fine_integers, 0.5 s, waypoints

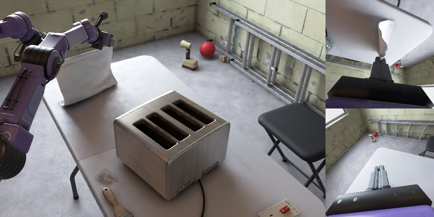R 834 -229 229, 82 -13 -56, -18 -98 -4, 4. L 630 -89 227, 44 -33 -84, 59 81 0, 4. Camera -454 -812 892, 78 21 -59, 27 -96 0
83411,-22927,22902,27191,-2665,14439,383,62986,-8873,22672,8003,24531,-2443,407

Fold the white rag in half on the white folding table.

78858,-30315,14459,27518,-5177,11683,0,57911,-15662,14362,8561,23718,-2918,0
